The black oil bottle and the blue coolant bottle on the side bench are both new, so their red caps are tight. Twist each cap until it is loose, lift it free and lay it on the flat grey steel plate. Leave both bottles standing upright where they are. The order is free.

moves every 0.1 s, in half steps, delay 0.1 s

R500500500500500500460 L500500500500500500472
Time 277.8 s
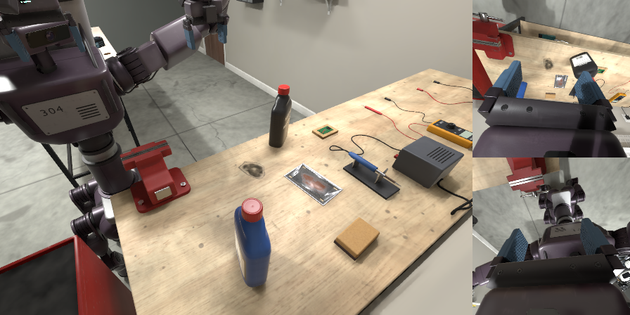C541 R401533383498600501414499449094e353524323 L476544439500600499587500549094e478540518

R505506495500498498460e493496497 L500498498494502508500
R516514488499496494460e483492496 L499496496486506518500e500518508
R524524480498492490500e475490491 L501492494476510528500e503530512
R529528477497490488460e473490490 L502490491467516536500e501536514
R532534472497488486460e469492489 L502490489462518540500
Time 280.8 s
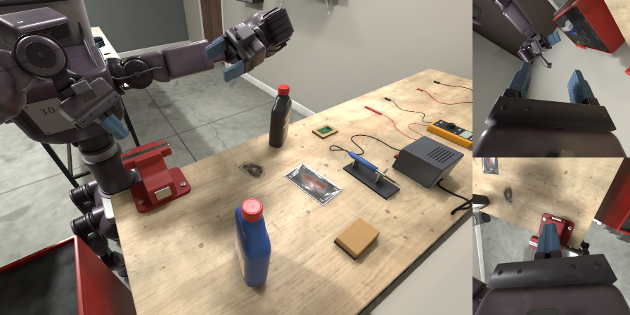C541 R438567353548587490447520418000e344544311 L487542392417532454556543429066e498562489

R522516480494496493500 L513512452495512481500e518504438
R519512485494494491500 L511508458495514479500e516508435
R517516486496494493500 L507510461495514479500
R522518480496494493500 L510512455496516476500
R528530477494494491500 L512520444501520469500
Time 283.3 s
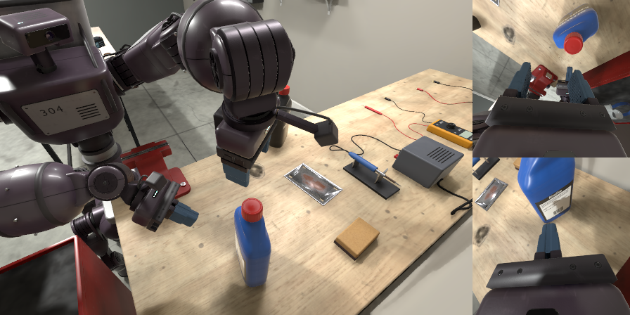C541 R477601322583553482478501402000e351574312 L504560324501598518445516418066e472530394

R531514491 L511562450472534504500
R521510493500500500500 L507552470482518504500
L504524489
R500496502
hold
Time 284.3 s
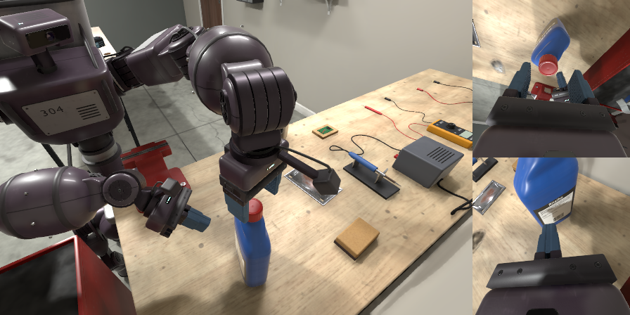C541 R482603320584552482478500402000e357577314 L506571316500600500429501430066e475537394

hold
hold
hold
R514502505500498500500 L499512504500504500500
R531508509500496500500 L501530506500508500500
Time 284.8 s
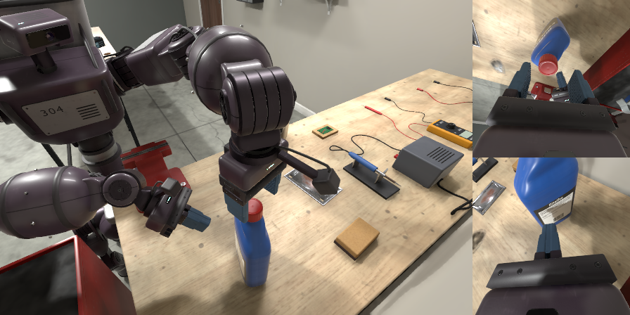C541 R482603320584552482478500402000e357576314 L506572316500600501428501430066e475537394

R543508510500496500500 L504546507500508500500
R545502506 L501544506500506500500
R535498502 L497536503
R527500502 L498528500
R515502501 L502518500
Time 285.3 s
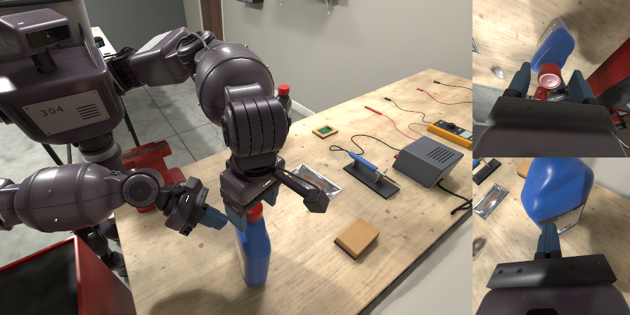C541 R492604322584552484481500402000e365576320 L506581317501600501425501434066e479540397

hold
hold
L500498500500500500460
L500500500500500500460
L500502500500500500460
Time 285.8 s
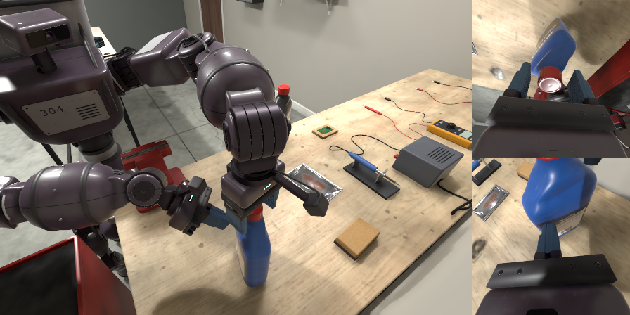C541 R493604322584552483481500402000e367576322 L506583317500600501425501434066e479541397

L500500500
L500498500500500500460
L500498500500500500460
L500500498500500500490
L500500498500500500490
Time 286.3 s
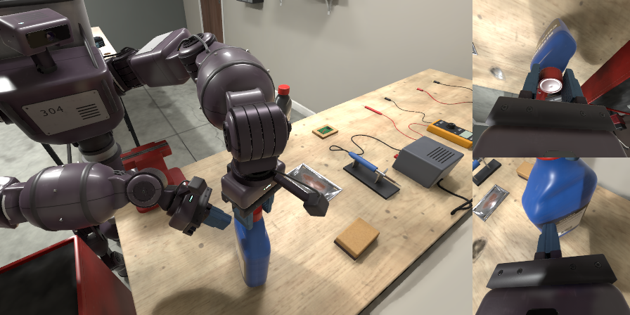C541 R493604322584552483480500402000e367576321 L506583317500600501425501434039e479542397

L500500500500500500490
L500500500
hold
hold
hold
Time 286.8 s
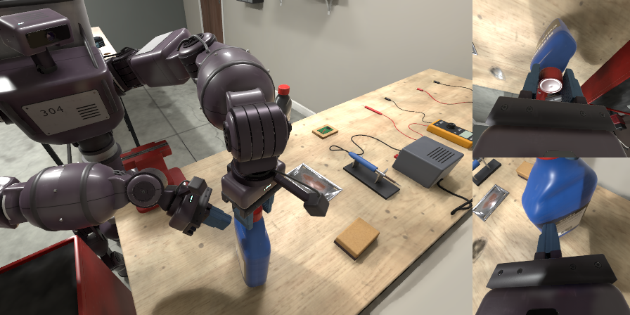C541 R493604322584552483480500402000e367576321 L506583317500600501425501434038e479542397

hold
hold
hold
R500502498
hold
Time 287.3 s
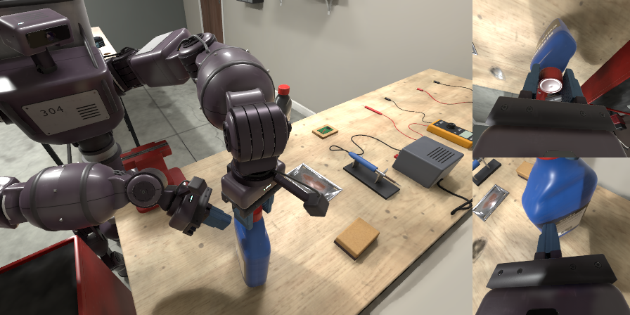C541 R493604322584552483480500402000e367576321 L506583317501600501425501434038e479542397

hold
hold
R506500501 L500508500
R511500502 L502514500
L502520500
R504502499 L501526498500498502500
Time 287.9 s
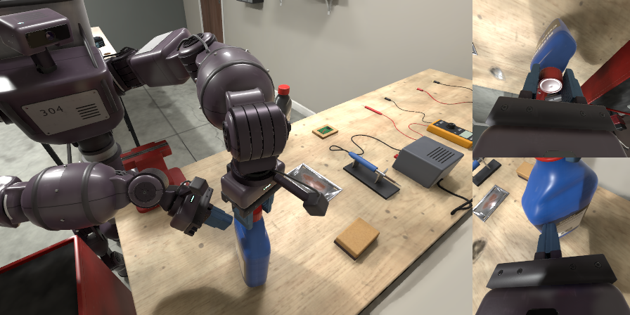C541 R494604322584552483480500402000e368576322 L506583317501600500425501434038e479542397

L500528498500486500500
L500528498500468500500e502502501
L501528498500448500500e502500501
L501528496500434500500e502502501
L501528496500418500500e504504501
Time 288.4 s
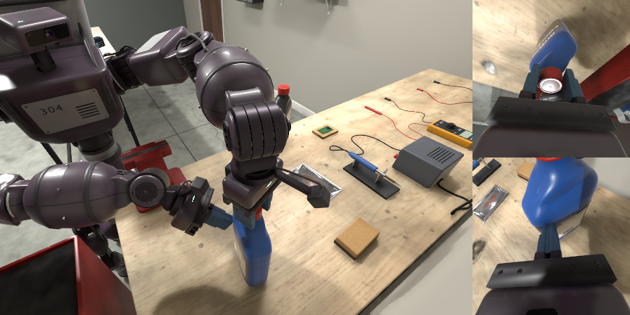C541 R494604322584552483480500402000e368576323 L506583317500600501439501421038e479541397

L503528493500404500500e504502501
L501528494500394500500e502500501
L501526494500388500500e502498501
L501524494498384500500e500498502
L501522494498382500500e500498502
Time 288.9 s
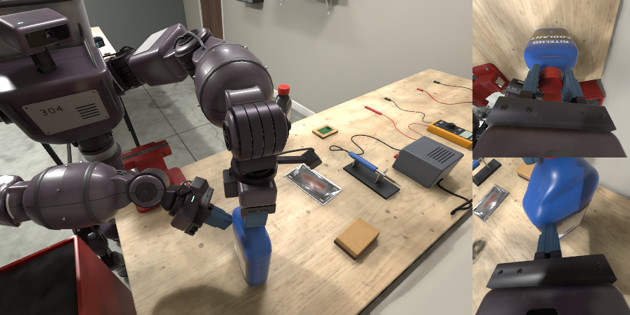C541 R494605322584552483480500402000e368576322 L504583317500600501517501401038e478539397

L500522492498382499500e498496500
L500520492498382499500e500496500
L502520491498382499500e500496500
L503520493498382499500e500496500
L503520495500382498500e498496500
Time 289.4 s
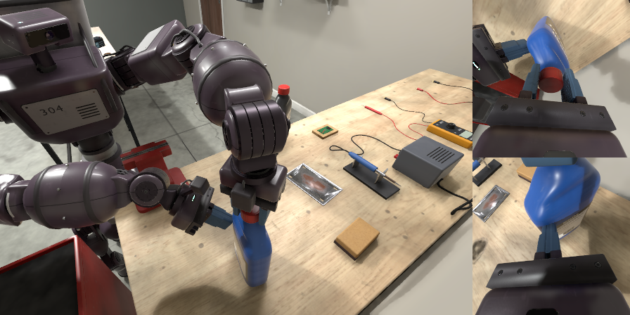C541 R494604322584552483481500402000e368576323 L503583315499600501589501454038e477537396

L503520495500384498500e498496500
L505520495500384498500e498496499
L505520495500382500500e496496499
L503520495500382500500e496496499
L503522497500382498500e496496499
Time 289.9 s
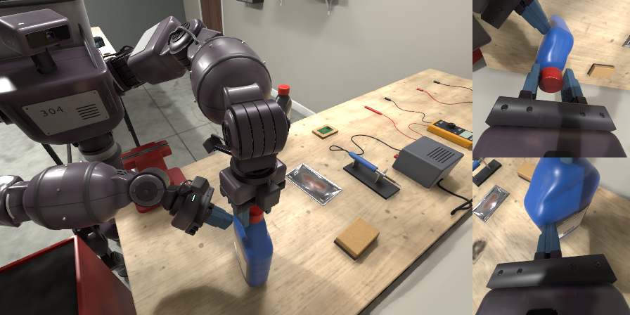C541 R494604322584552483480500402000e368576322 L504582313500600500580500560038e476535396

L505520497500382498500e495496497
L505520497500382500500e493496496
L506520499500382500500e495496495
L506520499500382500500e495496497
L505518497500382500500e495496495
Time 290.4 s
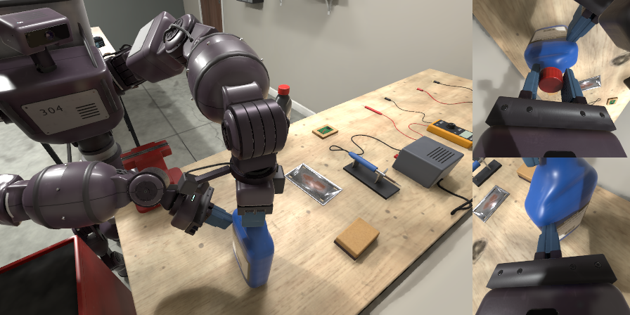C541 R494604322584551483481500402000e368575323 L506582313500600499490501599038e474533395

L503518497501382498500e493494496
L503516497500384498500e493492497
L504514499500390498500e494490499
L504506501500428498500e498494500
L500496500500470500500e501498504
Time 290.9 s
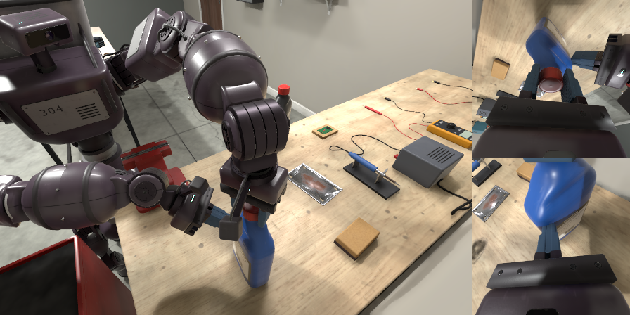C541 R494604322584551483481500402000e368576322 L507582314501600500415500553038e472530394

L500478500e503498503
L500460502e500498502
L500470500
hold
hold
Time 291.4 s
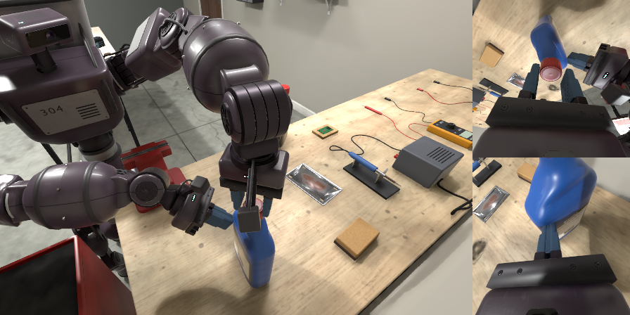C541 R494604322584551483481500402000e368575323 L508576315501600500405501532039e472529395

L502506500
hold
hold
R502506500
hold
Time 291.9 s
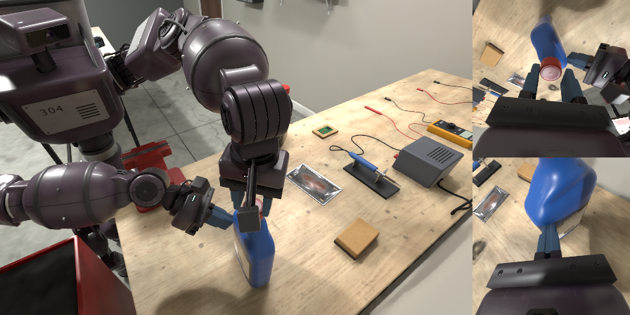C541 R495604322584551483480500402000e368575323 L508576315501600500405501532039e472529395

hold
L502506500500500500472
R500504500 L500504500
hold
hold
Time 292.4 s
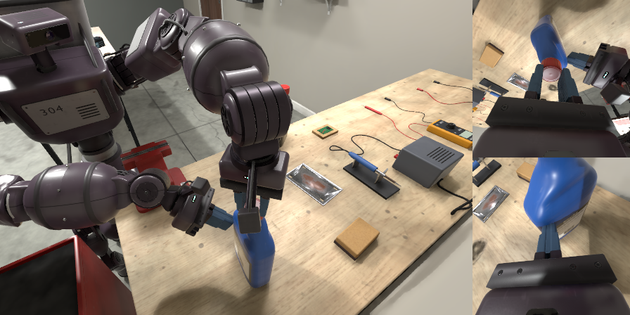C541 R495604322584551483480500402000e368575323 L508576315501600500405501532028e472530395

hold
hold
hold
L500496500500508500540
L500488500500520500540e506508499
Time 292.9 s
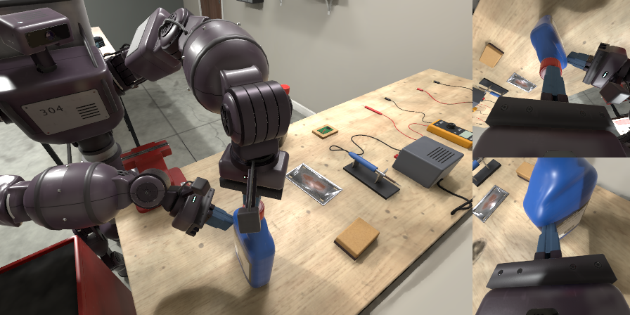C541 R495605322584552483480500402000e368575323 L508576315501600500405501532000e472529395

L500484500500546500540e508510500
L500490500502572500540e506510501
L500494500502594500540e504506499
L500496498500602502540e504506501
L500496500500600502537e504506501
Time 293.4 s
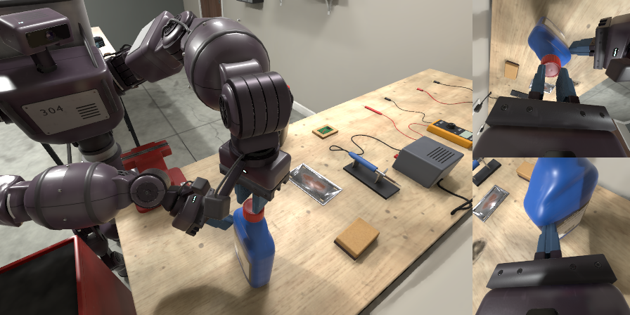C541 R495605322584552483481500402000e368576323 L508574314501600500424501565022e473531395

L500500502500590500500e504508501
L500502500500570500500e502506501
L500500500500550500500e502504501
L498502500500526500500
L500504498
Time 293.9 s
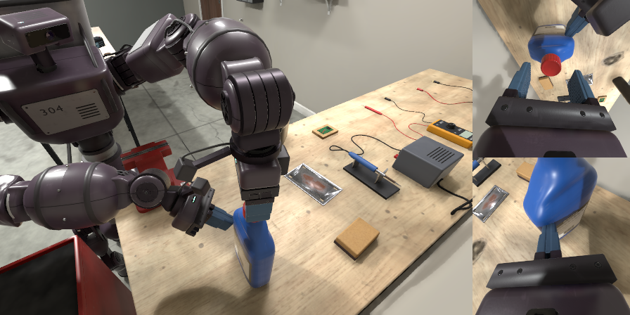C541 R495604322584552483480500402000e368575323 L507573313500600499490501600066e474532396

hold
hold
hold
hold
L504524499
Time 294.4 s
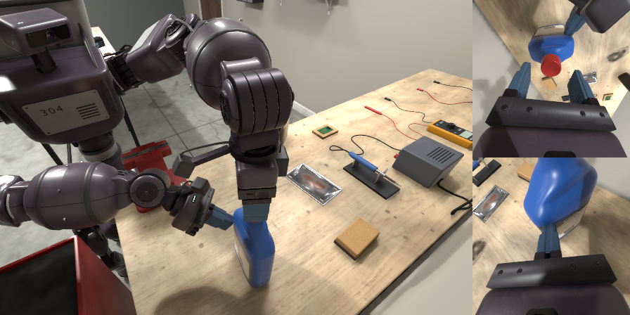C541 R495604322584552483480500402000e368576323 L506573313501600499498501600066e474532396

L506542499
L506550501
L504540499500500500460
L500520500500500500460
L498508500500500500460
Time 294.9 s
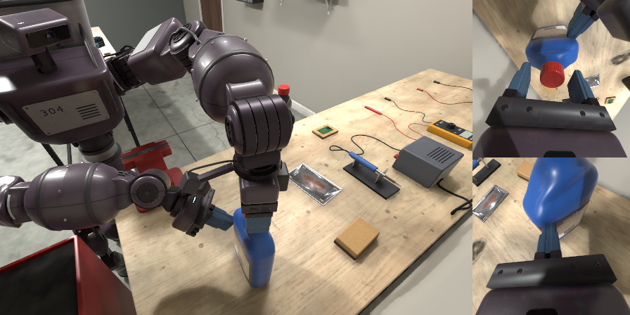C541 R495605322584552483480500402000e368576323 L507581312501600500498500600066e476536396

L500502500500500500460
L500502500500500500460
L500500498500500500490
L500500498500498500490
L500500500500486500490
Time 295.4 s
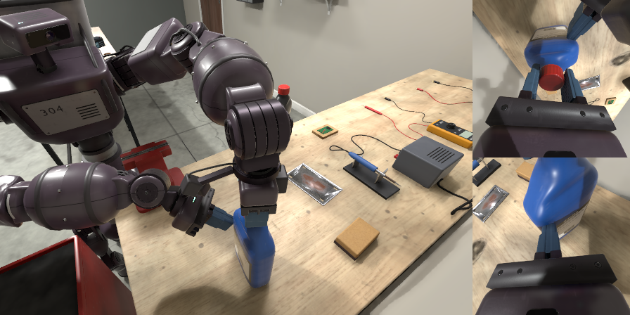C541 R495605322584552483480500402000e368576323 L507582312501600500498500600039e476536396

L500500500500468500500
L500500500500440500500e493492497
L498500499500416500500e490490494
L495500495498398500500e490490494
L494502491497390503500e492492494
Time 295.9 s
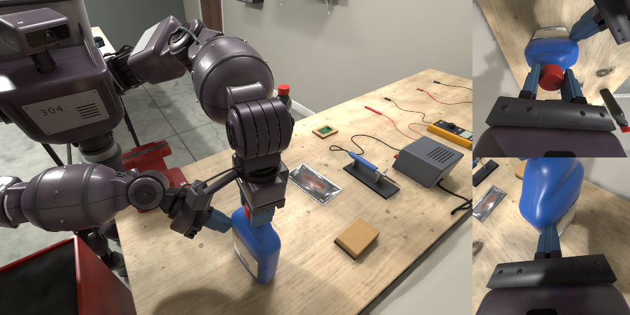C541 R494605320584552482479500402000e368575322 L509582314502600501462500592038e475535396

L493502487492392502500e495492497
L495498487490402500500e499490502
L498486492491422496500
L497482495493446496500
L496484491495472497500
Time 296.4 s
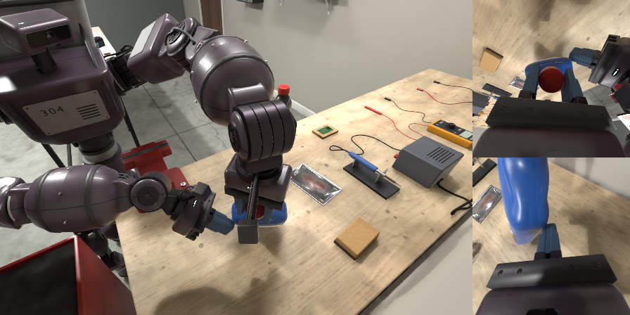C541 R495605321583552482479500402000e368576323 L509581316500600502406499534039e474533395

L503484495500490500500
L502476500
L499468502
L499478502
hold
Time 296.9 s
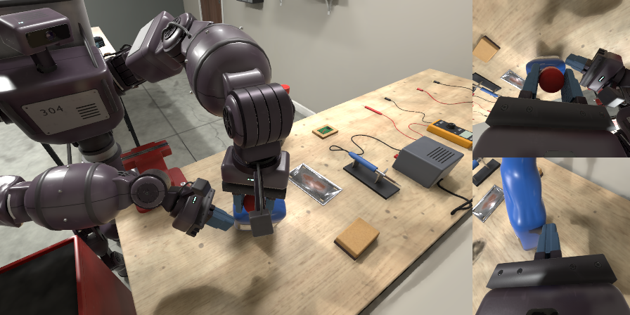C541 R495605322584552483480500402000e368576323 L508577315501600501402501522039e473531395

hold
hold
hold
hold
L500500500
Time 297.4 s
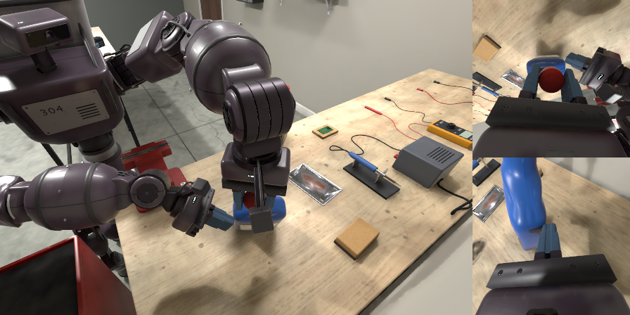C541 R495605322584552483480500402000e368576323 L508575315501600500403501522039e472531394

L500498500
hold
hold
hold
hold
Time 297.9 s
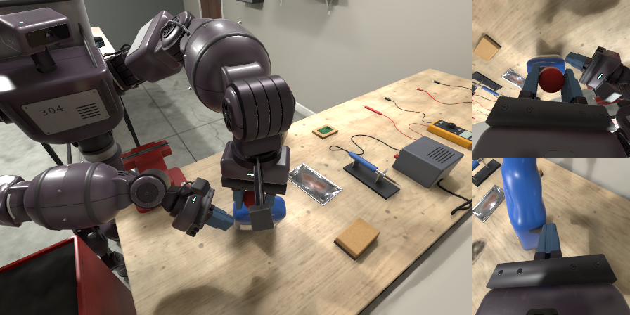C541 R495605322584552483480500402000e368576323 L508574315501600500403501522039e472531394

L506502490494500499500
R502500501 L514502482487500499500
L519510475482500500500
R502500501 L522520472477500499500
R502500501 L521530477477500499500
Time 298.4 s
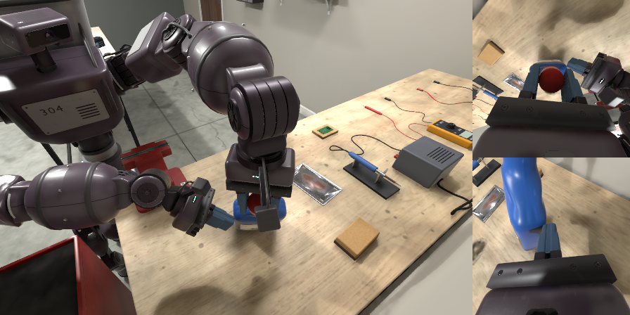C541 R495605322584552483480500402000e368576323 L510575313501600495403502522038e473533394

L519538483479500499500
L511538493484500500500e522500524
L505532503488500501500
L501520504494500499500
hold
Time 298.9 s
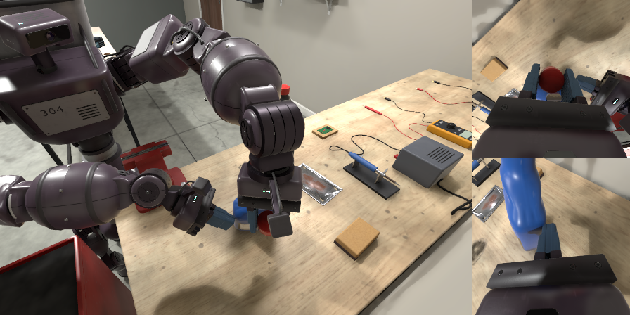C541 R495605322584552483480500402000e369576323 L514584309501597478403506522038e478535399

hold
hold
hold
hold
L500500500
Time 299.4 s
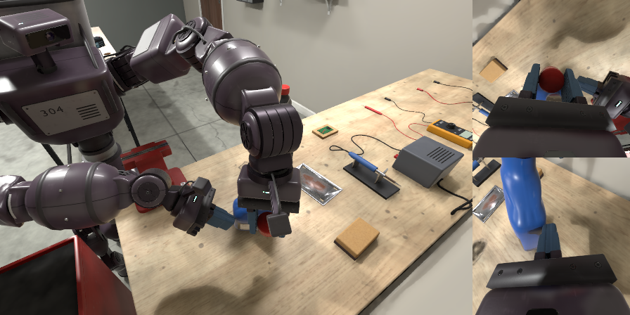C541 R495605322584552483480500402000e369576323 L514585309502597476403507521038e479535400

L502500500
L502502500
hold
hold
hold
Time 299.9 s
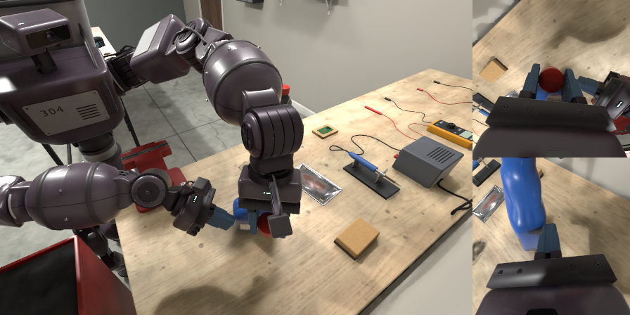C541 R495605322584552483480500402000e369576323 L514586309502597477403507522038e479535399

L497500505
L496500511
L498498517
L501498520
L499498523
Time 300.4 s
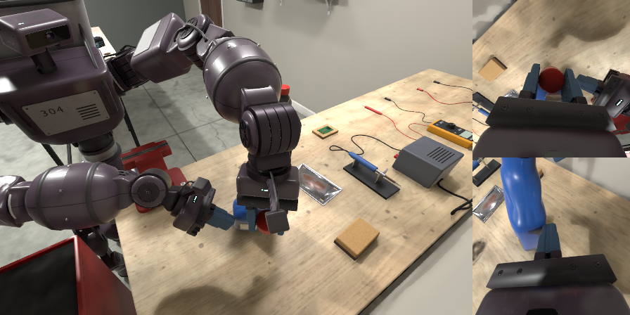C541 R495605322584552483480500402000e369576323 L514585311502597476403507522038e480533402

L499498523
L499494521
L498494519
L498496517
L500496516
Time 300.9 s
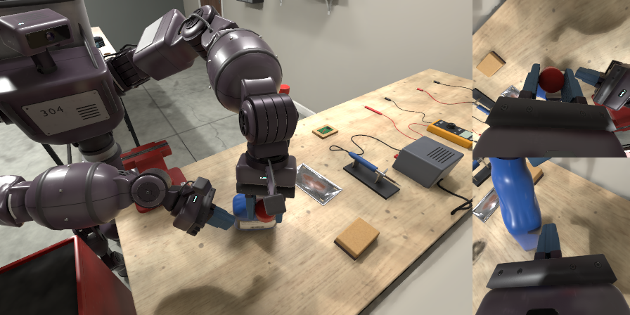C541 R495605322584552483481500402000e369576323 L513584316502597476403507522038e483530408

L500494516
L499492515
L499496515
L499498515
L499500515
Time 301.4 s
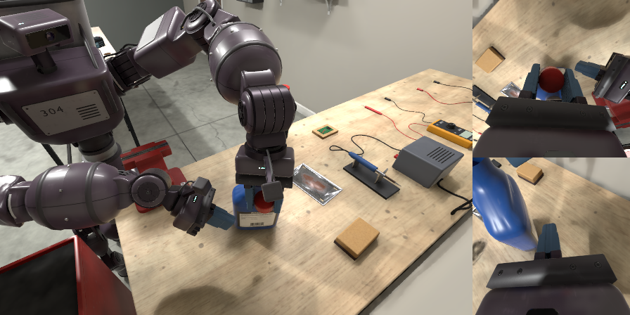C541 R495605322584552483480500402000e369576323 L513583320502597476403507521038e484528412

L500496516
L500496518
L501498520e503486522
L499500523
L499498523
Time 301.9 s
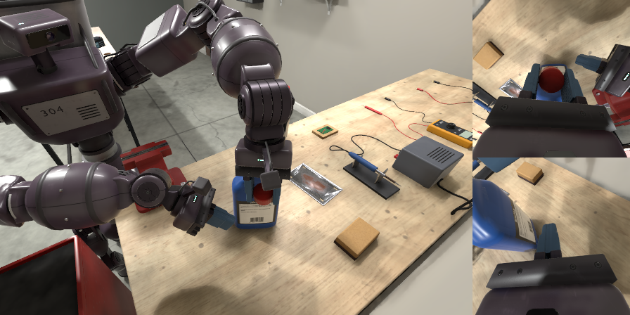C541 R495605322584552483481500402000e369576323 L513583325502597476403507521038e486526417

L500496518
L500496516
L498500509
hold
hold
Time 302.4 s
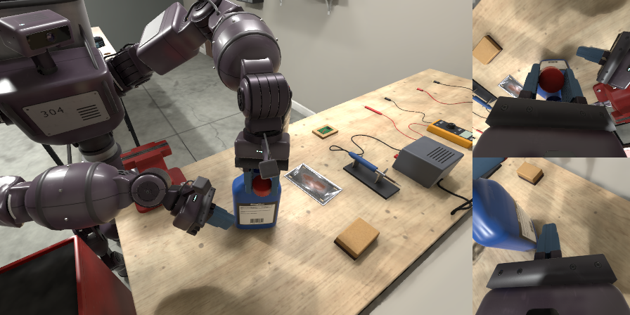C541 R495605322584552483480500402000e369576322 L513582329502597476403507522038e487524422

hold
hold
hold
R484496500 L515484494
R466490502 L533464492499504502500
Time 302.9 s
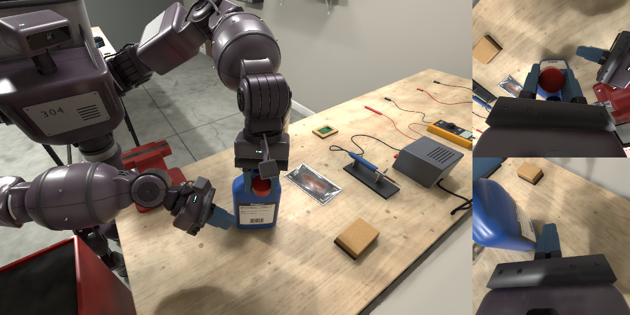C541 R495605322584552483480500402000e369576322 L513582329502597476403507521038e487524422

R448482504 L556458503499508502500
R438480508500500500540 L573470524499512502500
R430476508500500500540 L584498550497514505500e520522522
R426474507500498500540 L580522570495516505500e526524543
R424474508500498500540 L576538581497516505500
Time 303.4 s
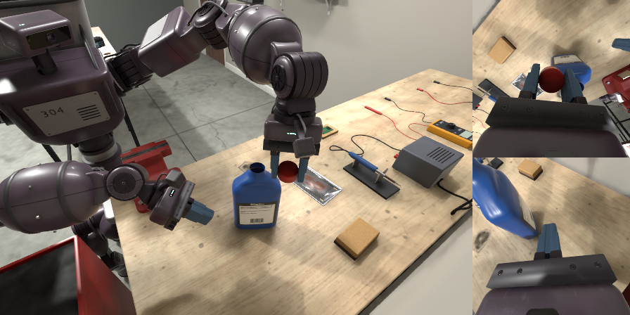C541 R482600324584551483480500402005e357575314 L527576333497597475404505529038e489528422

R429478511500500500540 L577546583497516503500
R442488507502500501540 L575560577497516503500
R461490501500500502540 L572570570497514503500
R480492501500500500532 L567572567497514503500e520544522
R492494502 L563578566497512503500e517548510
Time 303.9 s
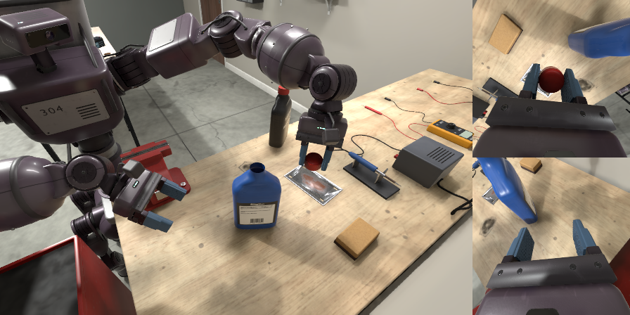C541 R466595325584552484481500402077e343572307 L547589352490596473409503542038e496538433

L561586560497512503500e515556503
L557590552497510503500e516570498
L547588544497510503500e513576493
L536584533499508502500e508574490
L521572520498506500500e506562488
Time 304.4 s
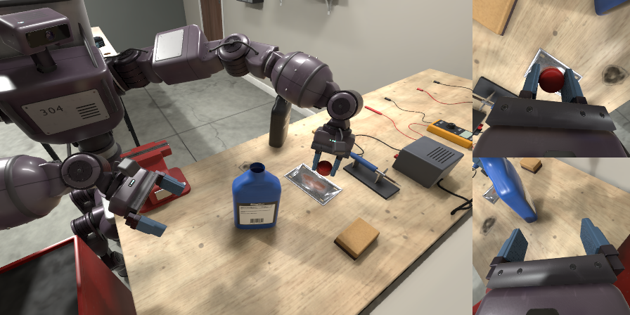C541 R465595325584551484481500402094e342572307 L562610367484594471414501551038e500553434

L511558510e502548489
Re500502500 L505530503e499524494
L500512502500502500500
hold
hold
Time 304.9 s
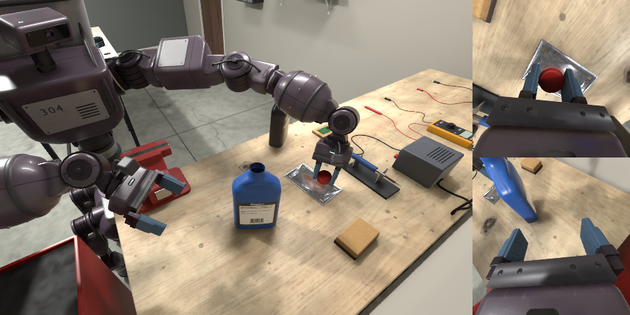C541 R465595325584551484481500402094e342572307 L565622370483594471416502554038e500564432

hold
hold
R498500500 L500500500
R498500500 L500498500
R498496500
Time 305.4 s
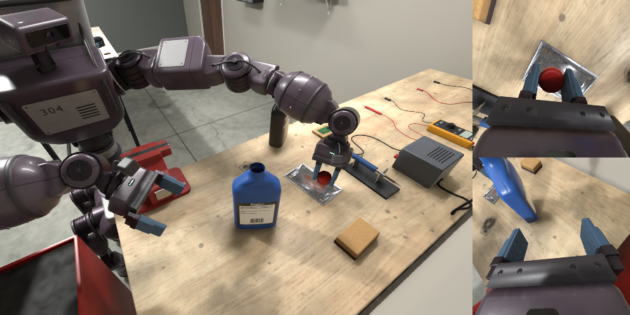C541 R465594325584551484481500402094e342572307 L565622369483594471416501554038e500564431

hold
hold
R502502500
L500504500
L498512499
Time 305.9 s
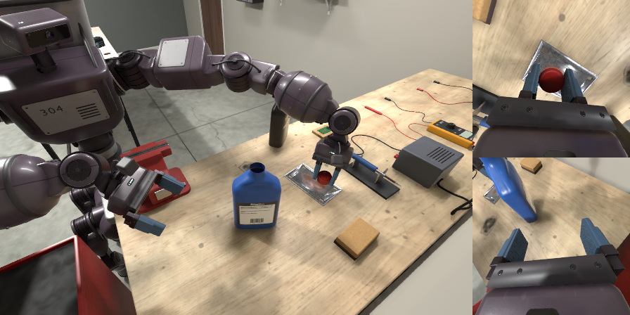C541 R465594325584551484481500402094e342572307 L565622369483594471416501554038e500563432

L498522499
L497532497
L498532499
L498530499
L500526500
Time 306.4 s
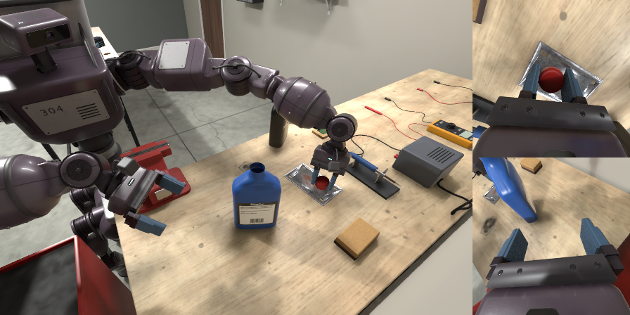C541 R465594325584551484481500402094e342572307 L564627369483594471416501554038e500566431

L500522500
L502514500
L500506500
L500502500
hold
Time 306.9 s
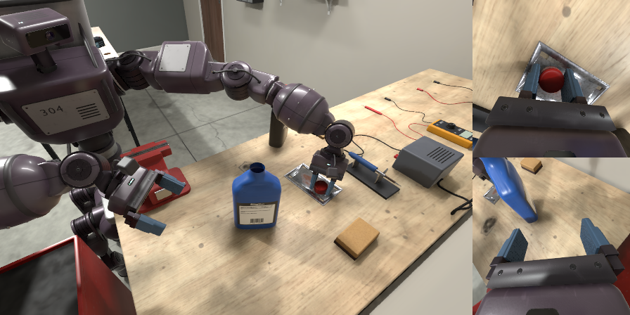C541 R465594325584551484481500402094e342572307 L564632369483594471416501554038e500570430

hold
hold
hold
hold
L501502498
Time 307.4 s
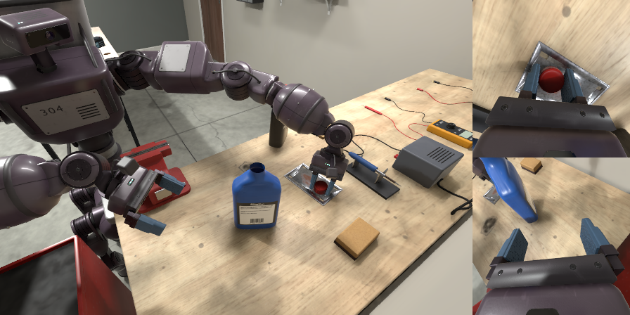C541 R465594325584551484481500402094e342572307 L564632369483594471416501554038e500570430

hold
hold
L500502500500500500521
hold
hold
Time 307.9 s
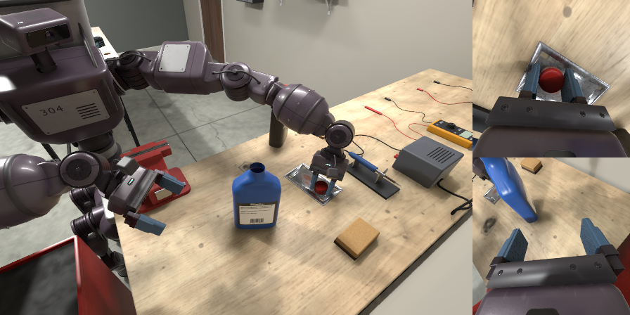C541 R465594325584551484481500402094e342572307 L564632369483594471416501554038e500570429

hold
hold
hold
hold
L498486499
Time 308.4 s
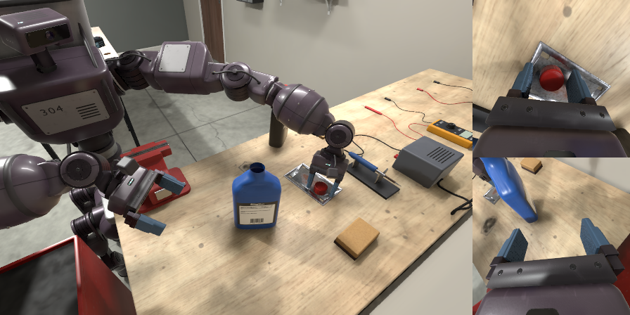C541 R465594325584551484481500402094e342572307 L564632369483594471416501554059e500570429

L498462499
L495430497500502498500
L486408495503506495500
L475396489504512493500
L468392485506514490500
